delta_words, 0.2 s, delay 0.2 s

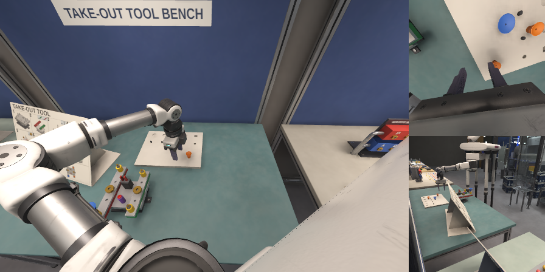R -118 526 434, 0 100 -1, 24 1 97, 49. Base. Camera 628, 0 70 72, 100 0 0

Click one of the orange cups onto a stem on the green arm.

R right 39 down 32 away 42 tipaway 0
